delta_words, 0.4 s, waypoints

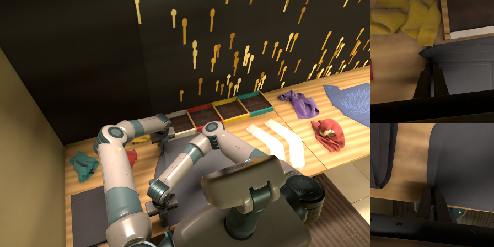R -105 1074 405, 0 100 0, 94 0 34, 8. L -135 1075 803, -5 99 13, 94 0 34, 7. Base. Camera 1097, -1 73 68, 100 1 0

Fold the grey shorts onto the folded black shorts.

R right 12 up 59 away 6 tipaway 0 open 1 L right 21 up 50 away 6 tipaway 0 open 1 B500500500
